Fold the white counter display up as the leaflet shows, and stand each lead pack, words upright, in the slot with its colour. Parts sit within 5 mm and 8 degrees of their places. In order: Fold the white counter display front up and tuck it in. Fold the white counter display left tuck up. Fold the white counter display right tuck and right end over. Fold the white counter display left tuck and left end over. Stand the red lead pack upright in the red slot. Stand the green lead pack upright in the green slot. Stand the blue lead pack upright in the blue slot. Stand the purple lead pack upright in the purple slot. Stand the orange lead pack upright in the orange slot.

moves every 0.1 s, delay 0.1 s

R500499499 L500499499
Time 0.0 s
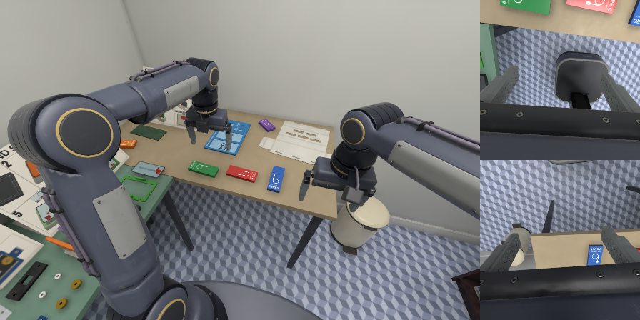C547 R554608315500600500403500525110e582536242 L477610370500600500597500475110e445541299 E515546

R500497499 L500497499
R500491499e500492501 L500491499e500492501
R500484499e500483501 L500483499e500483501
R500477499e500478500 L500477499e500478500
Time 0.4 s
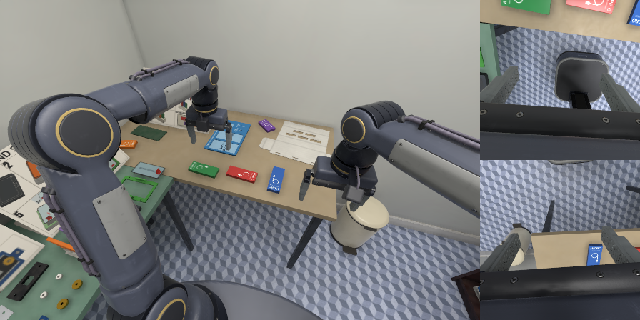C547 R554607315500600500403500525110e582536242 L477609370500600500597500474110e445541299 E515546

R500473499e500479500 L500474499e501479500
R500475499e500479500 L500475499e501479500
R500478499e500479500 L500477499e500479500
R500479499e500479500 L500479499e500479500
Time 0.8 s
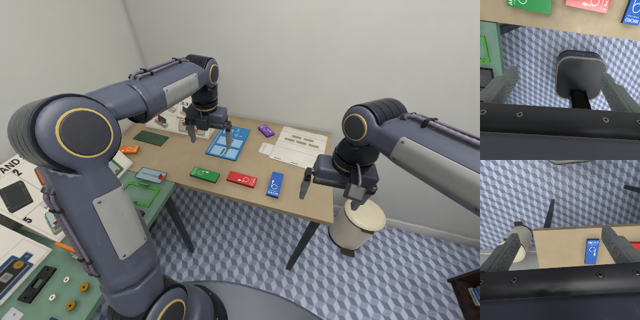C547 R554606315500600500403500526110e582536242 L477608370500600500597500474110e445541299 E515546

R500480499e500480501 L499480499e500480501
R500480498e500480501 L500479499e500480500
R500481498e500479501 L500480499e500480501
R500485499e500479502 L500485498e500480501
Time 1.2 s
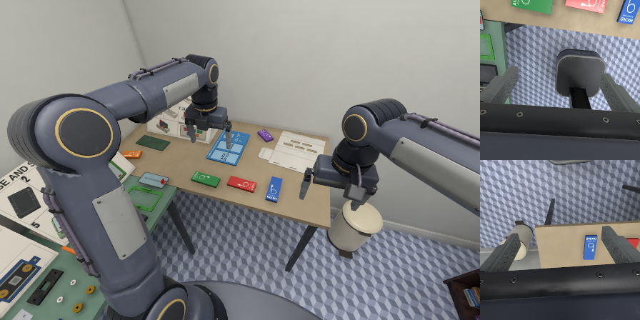C547 R554606315500600500403500526110e582536242 L477608370500600500597500474110e445541299 E515546

Re500488502 Le500488501
hold
L500499499
hold
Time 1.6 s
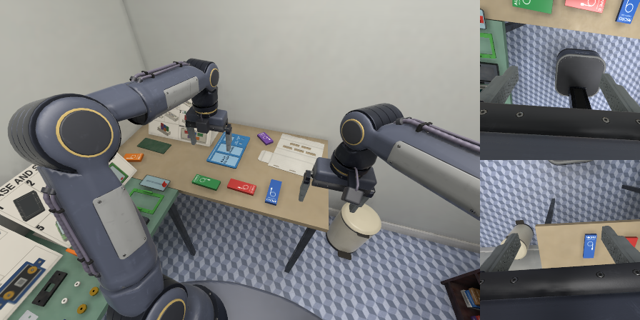C547 R554608315500600500403500526110e582536242 L477610370500600500597500475110e445541299 E515546

hold
hold
B504505500
B513515500
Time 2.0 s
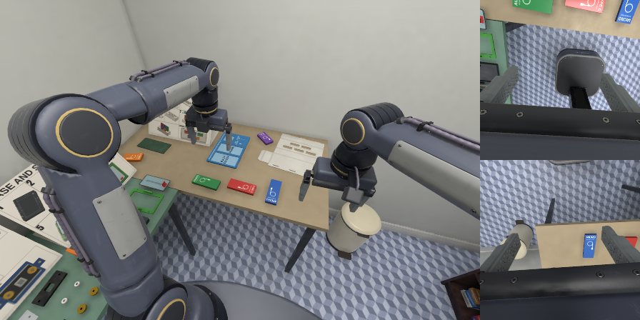C546 R554608315500600500403500525110e581536243 L477610370500600500597500475110e444541300 E515546

B522527500
B529535501
R497499501 B535542501
B537545501
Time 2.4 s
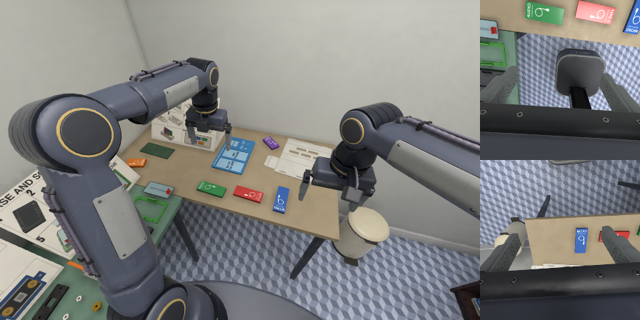C546 R554608315500600500403500525110e581536243 L477610371500600500597500475110e445541300 E515546

B536544501
B534541501
B528534500
B521525500
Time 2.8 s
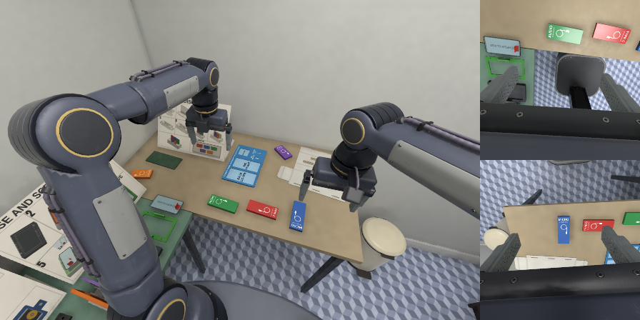C547 R554608314500600500403500526110e582536242 L477610370500600500597500475110e445541299 E515546

B511514501
B507504500
B516500500
B531499500
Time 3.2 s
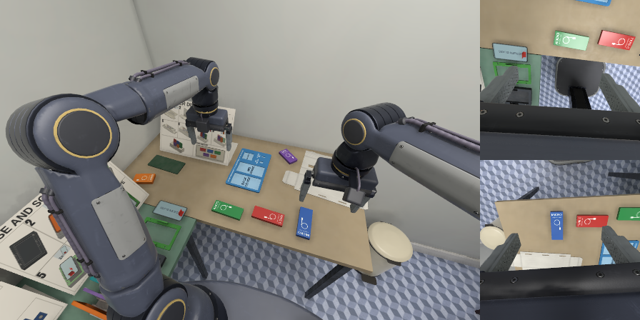C546 R554607315500600500403500526110e582536244 L477609370500600501597500474110e445541301 E515546

B544500500
B550500500
B547500500
B535500499
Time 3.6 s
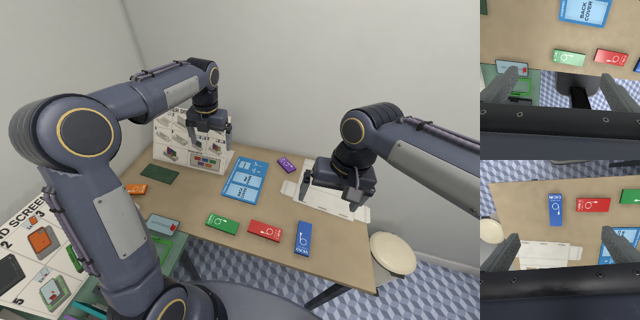C547 R554608315500600499403500526110e581536241 L477610370500600499597500475110e445541298 E515546

B521500499
hold
hold
hold
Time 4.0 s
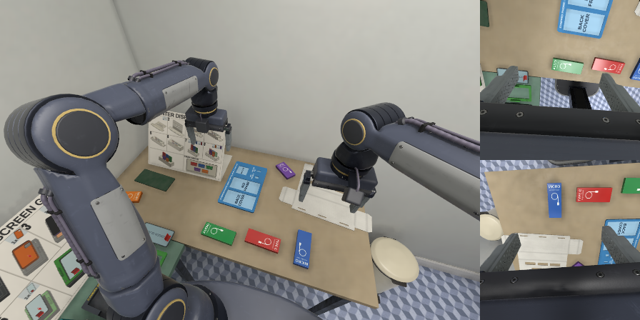C547 R554607314500600500403500526110e582536242 L477609370500600500597500474110e445541299 E515546

hold
hold
hold
hold
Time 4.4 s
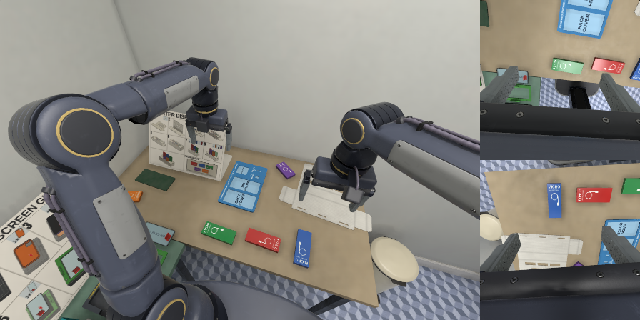C547 R554608315500600500403500526110e582536242 L477610370500600500597500475110e445541299 E515546

L487506512503501499500
L475513526507501498500
L469515533508501497500
L470513532508501497500
